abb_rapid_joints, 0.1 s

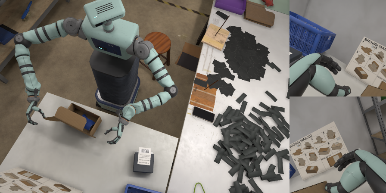R joints 72 71 -77 94 139 16 21, 672 -205 910, 39 87 -30, 91 -41 0, 40, tips 12 13 104, 18 65 105, 4 66 105. L joints 47 64 -45 109 8 -45 168, 641 204 909, 61 -73 -30, -77 -64 0, 40, tips 13 -13 104, 18 -65 105, 4 -66 105. Torso joints 173. Base. Camera 819 378 1992, -42 -4 -91, -30 95 10
T_ROB_R: MoveAbsJ [72.3,71.1,-77.2,94.0,139.2,16.1,20.6], vmax, fine, tool0;
T_ROB_R: g_MoveTo 40.3;
T_ROB_R: Set_thumb [12.3,12.7,104.0];
T_ROB_R: Set_index [18.0,65.4,105.2];
T_ROB_R: Set_middle [3.8,65.7,105.0];
T_ROB_L: MoveAbsJ [47.5,64.0,-45.4,109.5,8.5,-45.4,168.3], vmax, fine, tool0;
T_ROB_L: g_MoveTo 40.0;
T_ROB_L: Set_thumb [12.8,-13.2,104.4];
T_ROB_L: Set_index [17.6,-65.3,105.4];
T_ROB_L: Set_middle [3.9,-66.2,105.1];
Set_torso [172.6];
Set_base [0.0,0.0,0.0];

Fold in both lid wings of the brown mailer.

T_ROB_R: MoveAbsJ [72.2,71.1,-77.1,94.0,139.1,16.1,20.6], vmax, fine, tool0;
T_ROB_R: g_MoveTo 40.2;
T_ROB_R: Set_thumb [12.3,12.5,104.1];
T_ROB_R: Set_index [18.0,65.6,105.2];
T_ROB_R: Set_middle [3.8,65.8,105.0];
T_ROB_L: MoveAbsJ [47.0,63.3,-44.9,109.1,7.6,-45.6,168.8], vmax, fine, tool0;
T_ROB_L: g_MoveTo 40.2;
T_ROB_L: Set_thumb [12.9,-12.3,104.4];
T_ROB_L: Set_index [17.5,-64.9,105.4];
T_ROB_L: Set_middle [3.9,-66.4,105.1];
Set_base [0.0,-0.1,0.0];
